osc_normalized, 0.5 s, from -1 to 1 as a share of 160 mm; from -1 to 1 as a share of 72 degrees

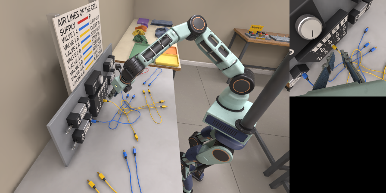R 554 403 131, 54 1 -84, 2 -100 0, 25. Base. Camera 3 850 692, 46 -63 -62, -76 -64 8

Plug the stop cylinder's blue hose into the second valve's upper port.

[0.434, -0.648, -0.081, -0.001, 0.006, -0.355, 0.63, 0.000, 0.000, 0.000]
